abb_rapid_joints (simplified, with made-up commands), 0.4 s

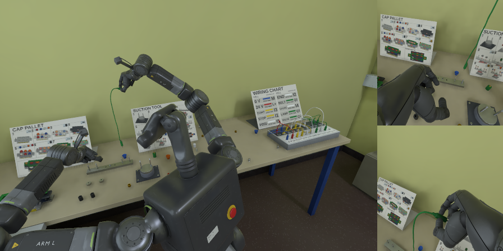R joints 136 23 -71 65 -110 84 -111, 653 -100 1240, 37 38 -85, 91 -33 26, 2, tips 17 34 106, 19 56 108, 7 45 63, -10 43 56, -22 42 51. L joints 125 56 -93 109 92 -49 72, 562 122 989, 0 -65 -76, -100 0 0, 18, tips 17 -23 107, 17 -70 108, 6 -43 74, -10 -40 66, -22 -39 60. Torso joints 139. Base. Camera -259 314 1496, 64 -62 -46, -72 -69 -6
T_ROB_R: MoveAbsJ [136.3,22.5,-71.2,65.5,-110.2,83.7,-111.3], v10, fine, tool0;
T_ROB_R: g_MoveTo 1.6;
T_ROB_R: Set_thumb [17.4,34.3,106.1];
T_ROB_R: Set_index [18.8,56.4,107.8];
T_ROB_R: Set_middle [6.7,45.3,62.8];
T_ROB_R: Set_ring [-9.6,42.9,55.9];
T_ROB_R: Set_little [-22.0,41.7,50.9];
T_ROB_L: MoveAbsJ [124.6,56.4,-93.4,108.9,91.9,-48.7,71.8], v10, fine, tool0;
T_ROB_L: g_MoveTo 18.3;
T_ROB_L: Set_thumb [16.9,-23.4,106.6];
T_ROB_L: Set_index [16.8,-70.1,108.0];
T_ROB_L: Set_middle [6.3,-43.4,74.3];
T_ROB_L: Set_ring [-9.9,-40.1,66.4];
T_ROB_L: Set_little [-21.7,-39.5,59.5];
Set_torso [139.0];
Set_base [0.0,0.0,0.0];

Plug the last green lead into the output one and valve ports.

T_ROB_R: MoveAbsJ [133.9,22.8,-63.6,62.8,-97.0,85.2,-116.9], v150, fine, tool0;
T_ROB_R: g_MoveTo 0.0;
T_ROB_R: Set_thumb [18.3,37.8,104.1];
T_ROB_R: Set_index [19.2,52.4,105.8];
T_ROB_R: Set_middle [6.7,44.6,62.7];
T_ROB_R: Set_ring [-9.8,42.3,56.1];
T_ROB_R: Set_little [-21.6,41.3,51.2];
T_ROB_L: MoveAbsJ [122.6,52.7,-95.9,105.1,90.0,-45.1,71.8], v80, fine, tool0;
T_ROB_L: g_MoveTo 18.0;
T_ROB_L: Set_thumb [16.6,-23.6,106.6];
T_ROB_L: Set_index [16.4,-70.1,107.9];
T_ROB_L: Set_middle [6.3,-43.4,73.6];
T_ROB_L: Set_ring [-9.9,-39.9,65.6];
T_ROB_L: Set_little [-21.6,-39.5,59.6];
Set_torso [142.0];
